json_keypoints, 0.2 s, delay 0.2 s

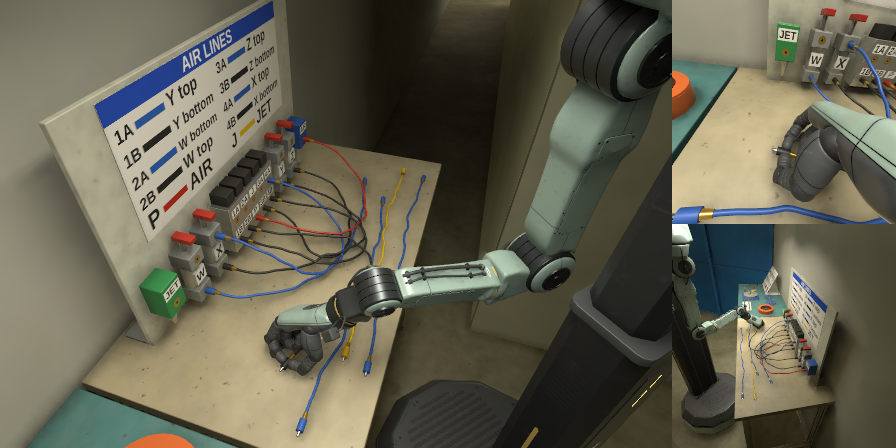R 199 471 -4, -20 40 -90, 92 39 -3, 0, tips 23 44 127, 26 70 129, 8 53 77, -14 50 69. Base. Camera -246 604 762, 66 -36 -66, -48 -88 0
{"arm": {"points": [223.0, 423.6, 104.0, 190.0, 467.1, -3.3, 208.4, 475.0, -3.9], "thumb": [22.5, 43.9, 127.1], "index": [25.7, 69.8, 129.1], "middle": [7.9, 52.8, 77.1], "ring": [-13.5, 50.5, 68.8]}, "base": [0.0, 0.0, 0.000]}

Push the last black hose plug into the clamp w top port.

{"arm": {"points": [224.3, 423.3, 106.4, 191.2, 466.5, -1.0, 209.6, 474.4, -1.7], "thumb": [25.3, 62.9, 116.5], "index": [28.1, 51.4, 118.5], "middle": [7.9, 53.6, 76.5], "ring": [-13.5, 51.5, 67.7]}, "base": [0.3, 0.0, 0.000]}
